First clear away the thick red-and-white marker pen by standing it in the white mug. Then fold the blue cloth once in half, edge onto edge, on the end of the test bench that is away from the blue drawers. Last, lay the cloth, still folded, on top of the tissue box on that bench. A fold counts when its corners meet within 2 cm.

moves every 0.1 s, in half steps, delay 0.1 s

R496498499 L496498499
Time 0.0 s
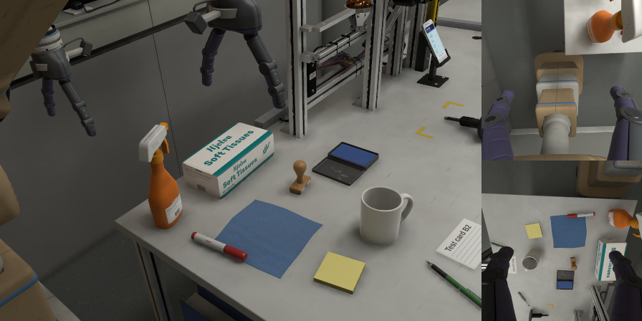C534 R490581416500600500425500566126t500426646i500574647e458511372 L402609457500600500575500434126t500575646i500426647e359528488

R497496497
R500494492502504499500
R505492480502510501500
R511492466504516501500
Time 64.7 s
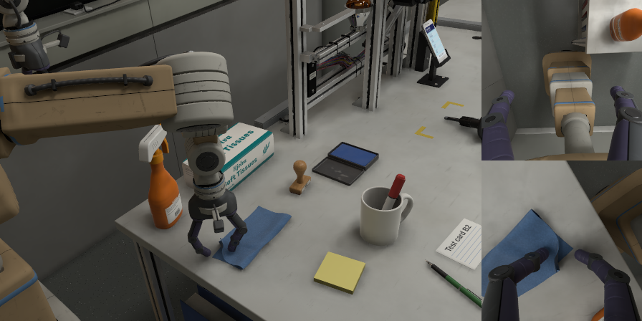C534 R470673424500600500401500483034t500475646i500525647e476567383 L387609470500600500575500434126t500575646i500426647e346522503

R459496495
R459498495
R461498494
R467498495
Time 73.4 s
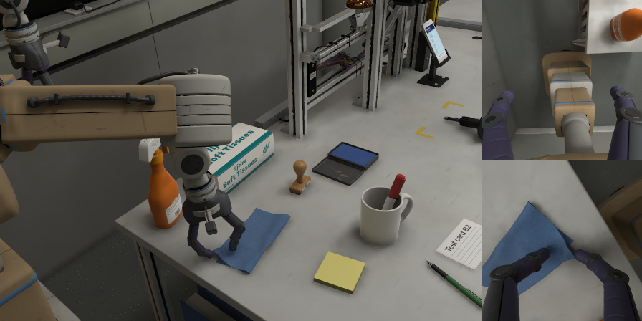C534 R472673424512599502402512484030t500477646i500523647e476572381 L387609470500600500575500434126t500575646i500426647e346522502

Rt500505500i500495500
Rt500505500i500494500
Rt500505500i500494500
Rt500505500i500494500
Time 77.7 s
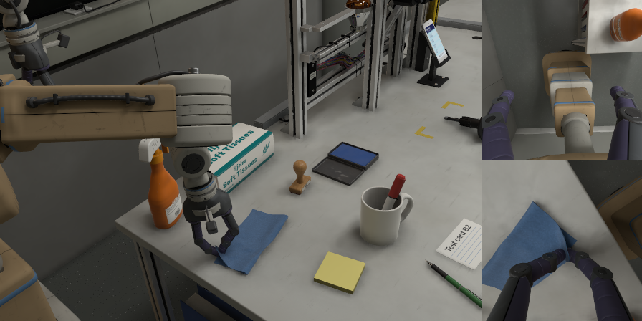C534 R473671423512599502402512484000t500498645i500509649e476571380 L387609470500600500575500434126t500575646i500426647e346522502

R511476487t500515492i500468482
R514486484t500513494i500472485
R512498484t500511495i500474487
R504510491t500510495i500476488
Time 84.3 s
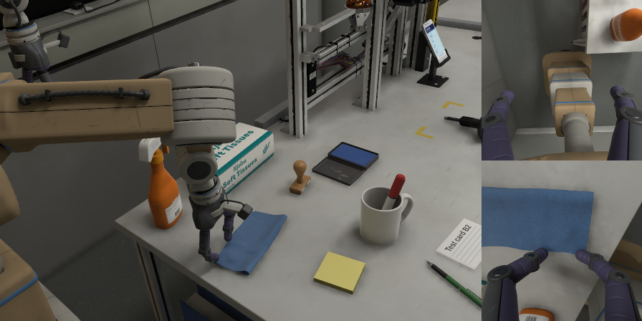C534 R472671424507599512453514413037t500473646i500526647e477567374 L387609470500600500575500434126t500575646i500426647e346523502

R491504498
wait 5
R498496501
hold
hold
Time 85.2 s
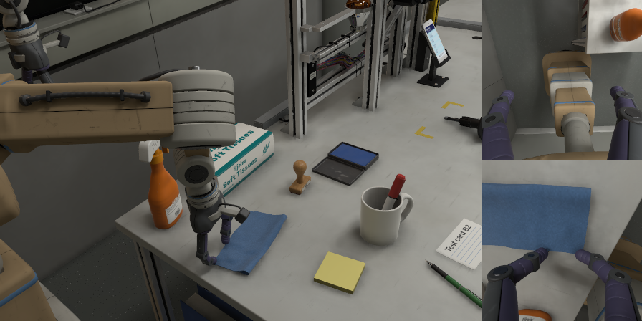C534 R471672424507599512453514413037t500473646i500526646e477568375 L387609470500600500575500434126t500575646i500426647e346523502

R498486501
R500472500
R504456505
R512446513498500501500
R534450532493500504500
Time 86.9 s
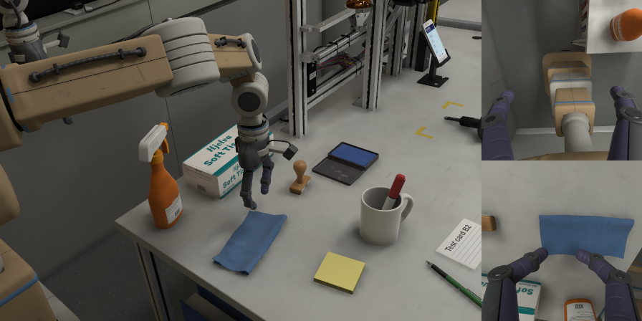C534 R493656443500600500452500412037t500473646i500526647e470561400 L387609470500600500575500434126t500575646i500426647e346523502

hold
hold
R495496497
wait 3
R498508499
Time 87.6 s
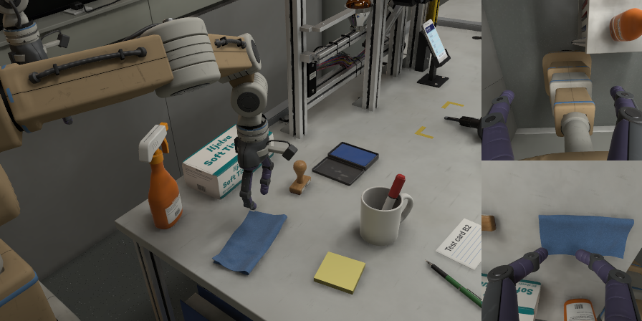C534 R493656443500600500452500412037t500473646i500526647e471561399 L387609470500600500575500434126t500575646i500426647e346523502

R498522499
R495538497
R495548497499502498500
R495552497
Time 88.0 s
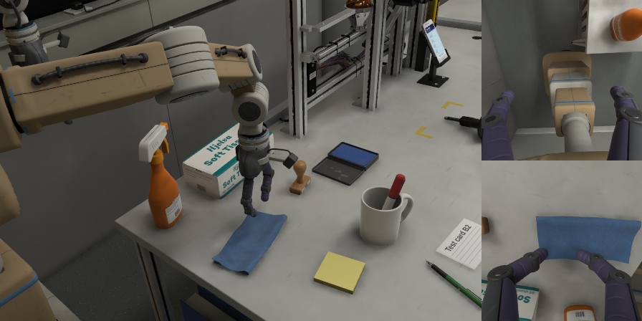C534 R493662443500600500452500412037t500473646i500526647e470564401 L387609470500600500575500434126t500575646i500426647e346523502

R498550499
R498538499502500499500
R498526499
R496516499
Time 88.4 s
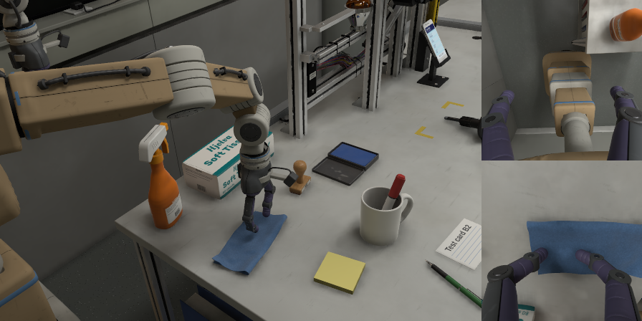C534 R493672443500600500451500413037t500473646i500526647e468571403 L387609470500600500575500434126t500575646i500426647e346523502

R496510499
R496504499
hold
hold
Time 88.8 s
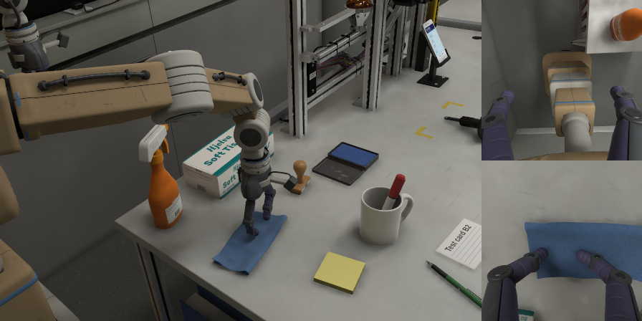C534 R493674443500600500451500413037t500473646i500527646e467573404 L386609470500600500575500434126t500575646i500426647e346523502

Rt500505500i500496500
R496500499
Rt500505500
Rt500505500i500496500
Rt500505500i500496500
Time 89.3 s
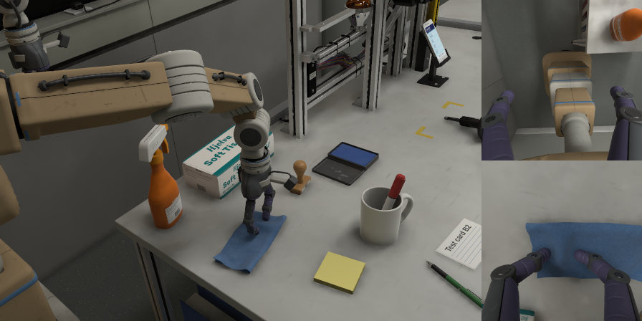C534 R493674443501600500451501413030t500478646i500524646e467573404 L387609470500600500575500434126t500575646i500426647e346523502

Rt500505500
Rt500505500i500496500
Rt500505500
Rt500505500i500496500
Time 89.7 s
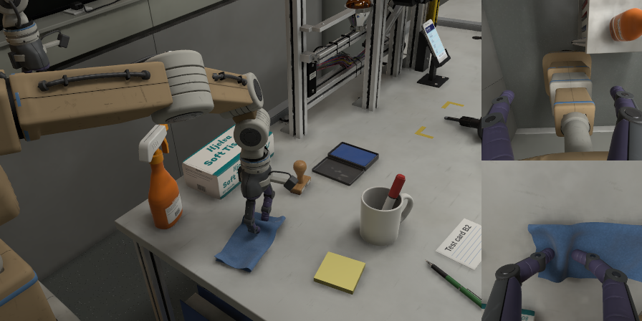C534 R493674443501600501451501413021t500483646i500520646e467573404 L386609470500600500575500434126t500575646i500426647e346523502

Rt500505500i500501500
Rt500505500
Rt500505500
Rt500505500
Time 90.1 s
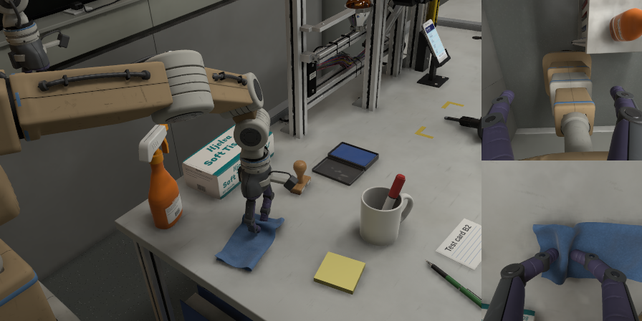C534 R493674443501600501451501413015t500489646i500520646e467573404 L386609470500600500575500434126t500575646i500426647e346523502

Rt500505500i500501501
Rt500504500
R495502495t500504500
Rt500504500
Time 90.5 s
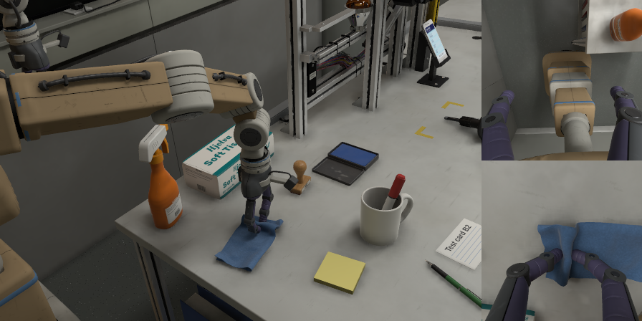C534 R493674443501600501451501413009t500494646i500520646e467573404 L386609470500600500575500434126t500575646i500426647e346523502

Rt500504500
R495500495t500503498i500493498
Rt500514492i500476490
Rt500523484i500462479
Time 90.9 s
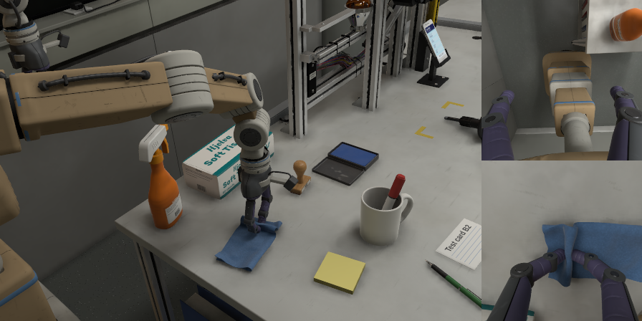C534 R493674443500600500451500413003t500498645i500518646e467573404 L387609470500600500575500434126t500575646i500426647e346523502

R497500497t500526482i500459475
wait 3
R495500497
hold
hold
R497502497
hold
hold
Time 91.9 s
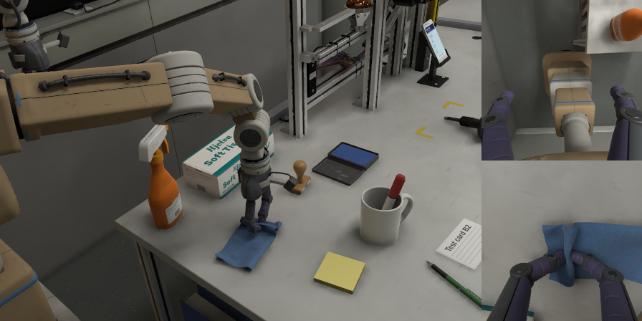C534 R493674443500600500451501413000t500499644i500516645e467574404 L387609470500600500575500434126t500575646i500426647e346523502

R494484493
R490470488
R487448483
R483430476
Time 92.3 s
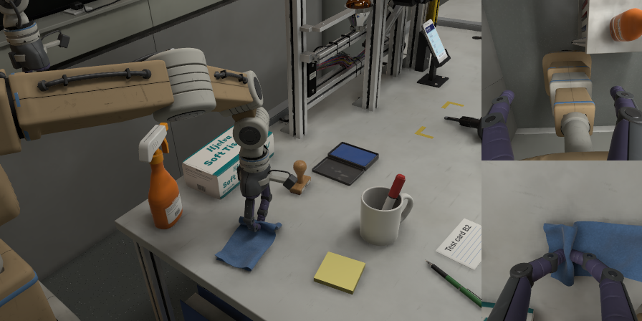C534 R493672442500600500451501413000t500499644i500516645e469571402 L387609470500600500575500434126t500575646i500426647e346523502

R480414474
R481408476
R478406488502502501500
R475406501506502500500
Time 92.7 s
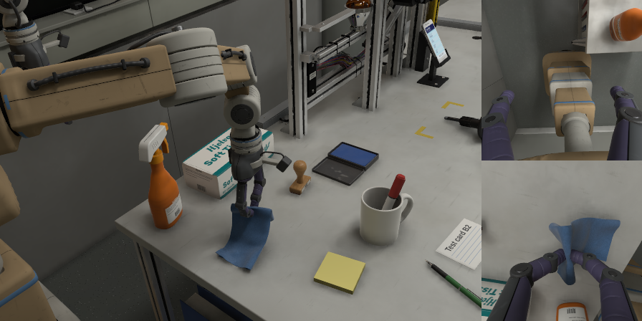C534 R490656438501600501451501413000t500499644i500516645e474560392 L386609470500600500575500434126t500575646i500426647e346523502

R473414522510502499500
R470418542515502500500
R470424554516502499500
R469432561518504499500
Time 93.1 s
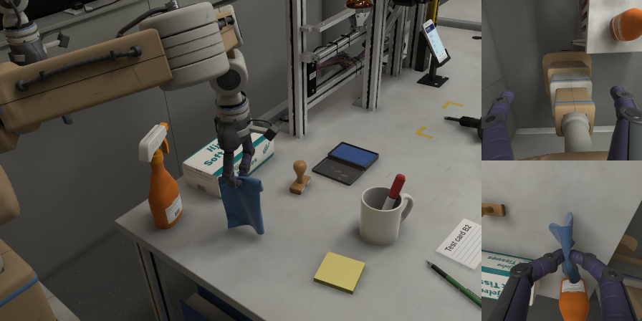C534 R485639442502600509450508414000t500499644i500516645e475551386 L387609470500600500575500434126t500575646i500426647e346523502

R468442563520504498500
R465450568524504497500
R464460572524502497500
R464470577527502499500e493496521
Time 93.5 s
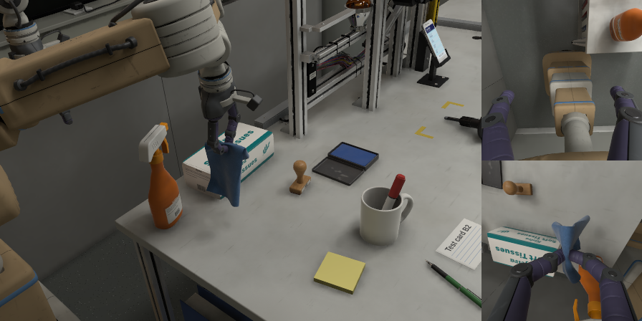C534 R479627455504597523448521417000t500499644i500515645e474547387 L387609470500600500575500434126t500575646i500426647e346523502

R465484576527504499500
R463490575526504497500t500526482
R464496572524504497500
R467498567522504498500
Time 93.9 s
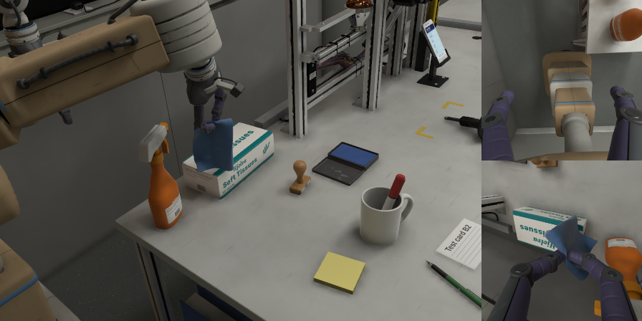C534 R472623471506592539447536423000t500499644i500515645e473547391 L387609470500600500575500434126t500575646i500426647e346523502

R475498551518504497500
R483498534514502498500
R490498517
hold
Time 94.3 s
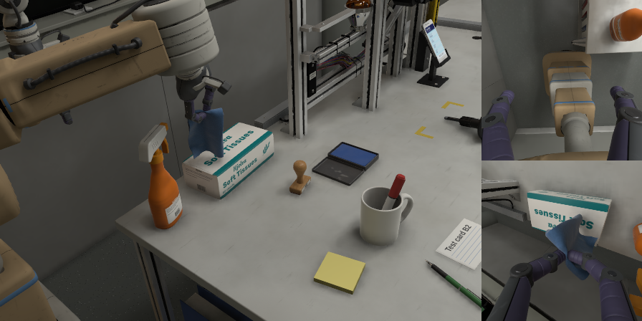C534 R467623483508586550446546430000t500499644i500515645e472551395 L387609470500600500575500434126t500575646i500426647e346523502

R496496499502500499500
hold
hold
hold
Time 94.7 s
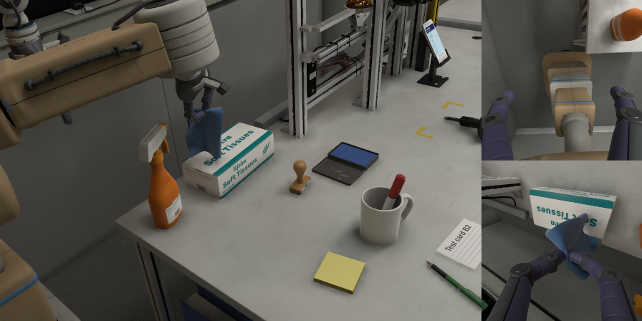C534 R467623484508585552446547431000t500499644i500515645e472551395 L387609470500600500575500434126t500575646i500426647e346523502

hold
hold
hold
hold
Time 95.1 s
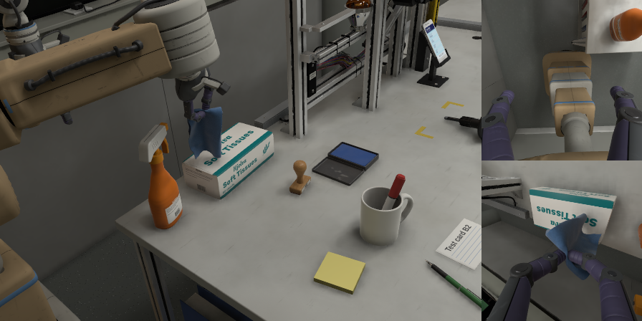C534 R467623483508585552446547431000t500499644i500515645e472551395 L387609470500600500575500434126t500575646i500426647e346523502

R502508506
R508518514
R517530522
R521536529
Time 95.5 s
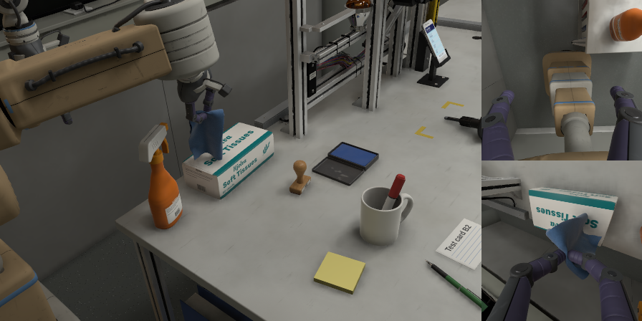C534 R468625485508585552446547431000t500499644i500515645e471553396 L387609470500600500575500434126t500575646i500426647e346523502

R526538534
R527536538499500498500
R528536542
R527536542
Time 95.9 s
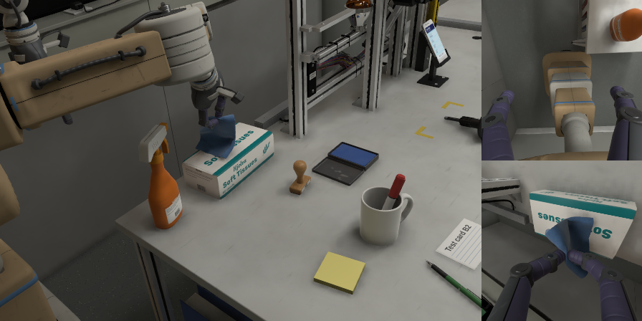C534 R474633492507586551446547430000t500499644i500515645e469558403 L387609470500600500575500434126t500575646i500426647e346523502

R527536542
R524536541502500499500
R524540539
R521542536
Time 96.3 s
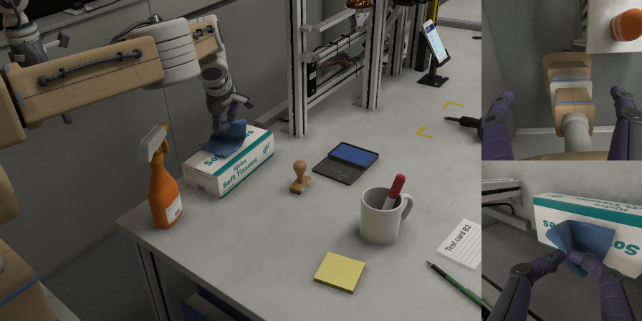C534 R480642501507586551446546430000t500499644i500515645e462564413 L387609470500600500575500434126t500575646i500426647e346523502

R514542527
R505540517e418560556
R499532511501502498500e434556537
R495522505e457544518
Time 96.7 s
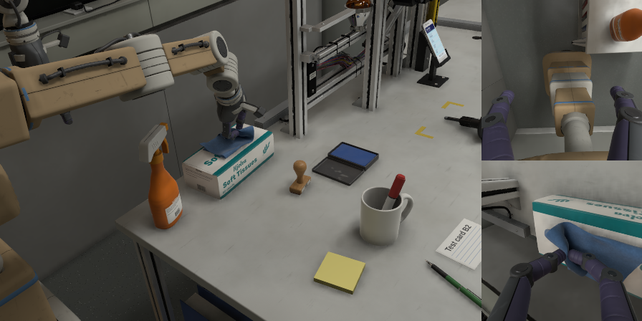C534 R483651507507586551446546430000t500499644i500515645e448574425 L386609470500600500575500434126t500575646i500426647e346522502

R494512500
hold
hold
hold
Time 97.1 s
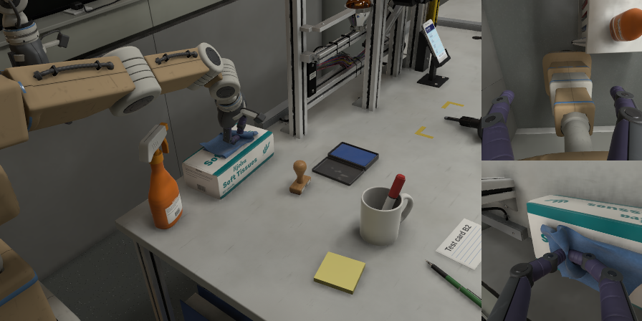C534 R483655509508585551446547430000t500499644i500515645e442580428 L386609470500600500575500434126t500575646i500426647e346523502

R494496493t500522484i500465479
Rt500504495i500482492e509494495
R494494493t500482501i500503500
Rt500475502i500512502
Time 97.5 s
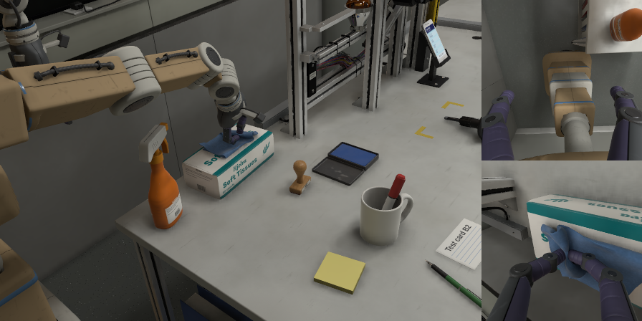C534 R483655509508585551446547430000t500498644i500514645e443579427 L386609470500600500575500434126t500575646i500426647e346523502

R494492493t500475502i500517503
R493492491t500488501i500512502
R490494488t500498500i500511502
R490494488i500510502
